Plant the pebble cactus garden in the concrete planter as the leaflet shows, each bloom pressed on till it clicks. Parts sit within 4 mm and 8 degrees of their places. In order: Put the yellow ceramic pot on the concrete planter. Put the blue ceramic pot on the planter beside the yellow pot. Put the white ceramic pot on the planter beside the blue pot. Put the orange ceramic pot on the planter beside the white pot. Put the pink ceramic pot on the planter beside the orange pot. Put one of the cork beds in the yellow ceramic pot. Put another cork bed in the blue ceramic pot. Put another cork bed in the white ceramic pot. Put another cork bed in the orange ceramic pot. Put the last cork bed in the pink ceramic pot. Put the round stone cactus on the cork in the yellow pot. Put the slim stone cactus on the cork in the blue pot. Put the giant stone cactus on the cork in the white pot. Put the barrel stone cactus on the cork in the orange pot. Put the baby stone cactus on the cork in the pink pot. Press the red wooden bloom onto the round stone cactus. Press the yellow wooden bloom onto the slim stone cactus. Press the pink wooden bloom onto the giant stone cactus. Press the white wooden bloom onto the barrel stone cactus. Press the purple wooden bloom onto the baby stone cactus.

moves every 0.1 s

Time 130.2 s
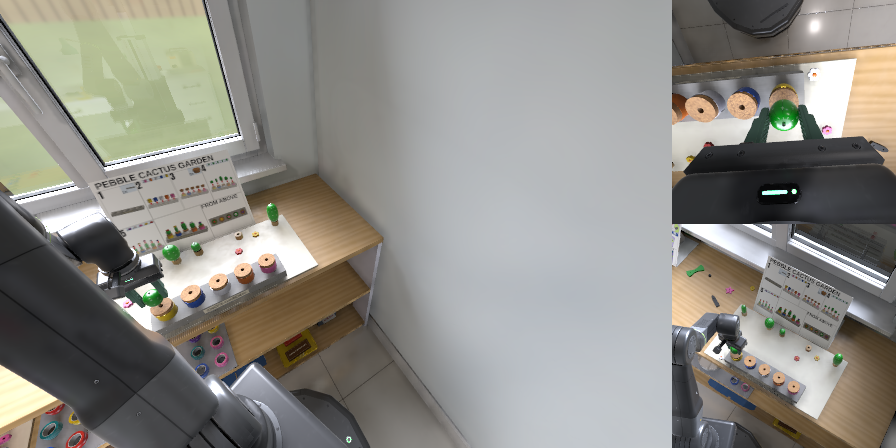C543 R379648336500600500415500447041e415518290

R500505500
R500504500
R500504499
R501505499
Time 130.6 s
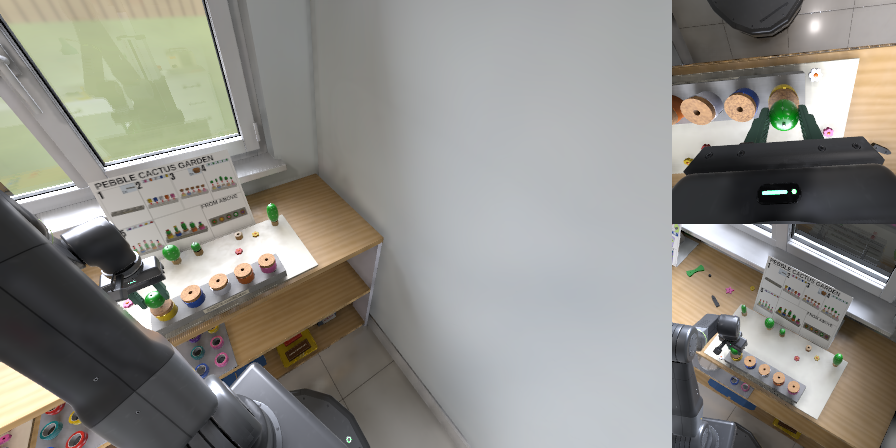C543 R379651336500600500415500447041e413519291

R501505499
R501505500
R500504500
R500502499
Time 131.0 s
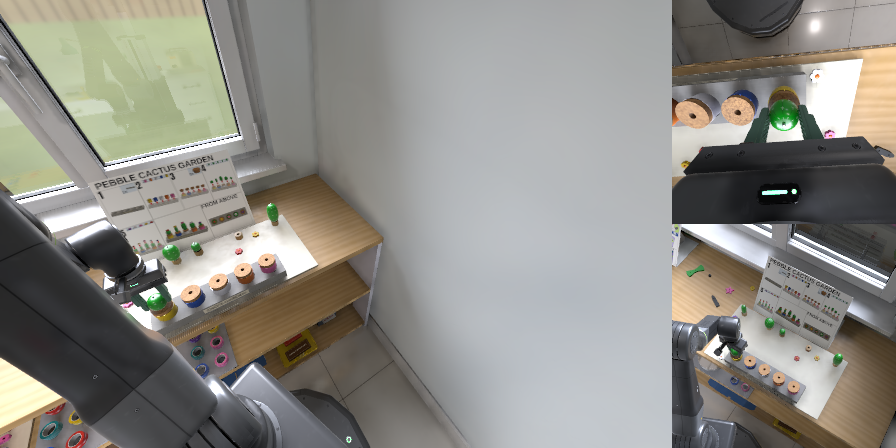C543 R379653336500600500415500447041e411520292

hold
hold
R500499500
hold
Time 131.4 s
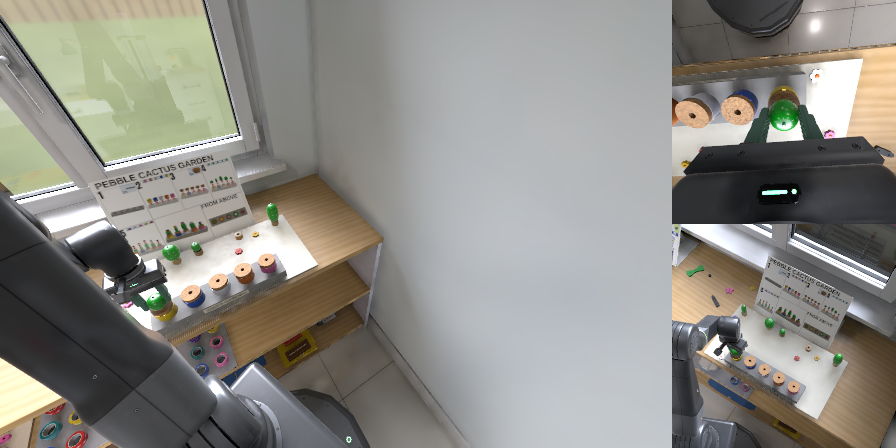C543 R379653337500600500415500447041e411520292

hold
R501499499
R501500499500500500514
R501500499500500500511
hold
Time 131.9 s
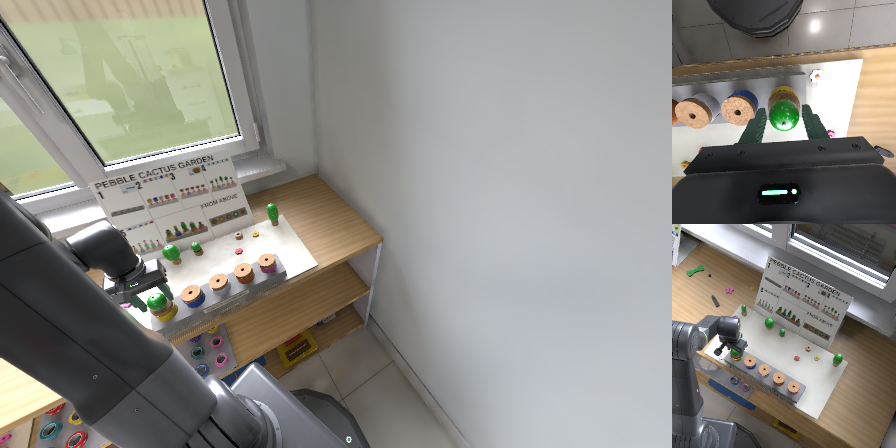C543 R379653336500600500415500447055e411520292

hold
hold
R500494499
R500487499
